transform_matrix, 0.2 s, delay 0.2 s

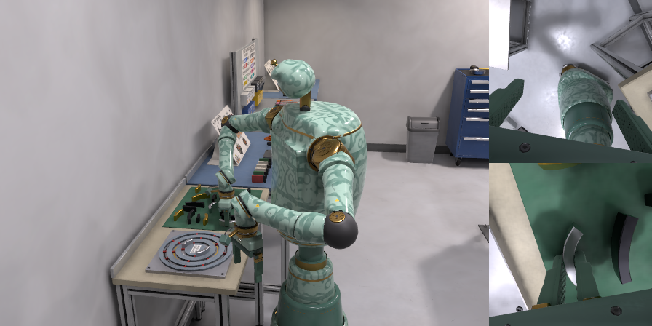R 266 -285 876, 0 0 -100, -42 -91 0, 13. L 336 297 1024, 0 0 -100, 27 -96 0, 110. Base. Camera 634 1437 1804, -24 -91 -35, -96 26 -3
right matrix: 0.907 -0.422 0.003 0.266 -0.422 -0.907 -0.003 -0.285 0.004 0.001 -1.000 0.876; gripper: 0.013
left matrix: 0.963 0.271 0.001 0.336 0.271 -0.963 0.002 0.297 0.002 -0.001 -1.000 1.024; gripper: 0.110
base: 0.000 0.000 0.000

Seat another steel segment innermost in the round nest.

right matrix: 0.910 -0.414 0.002 0.267 -0.414 -0.910 -0.002 -0.284 0.002 0.001 -1.000 0.901; gripper: 0.000
left matrix: 0.963 0.271 0.001 0.337 0.271 -0.963 0.001 0.297 0.001 -0.001 -1.000 1.024
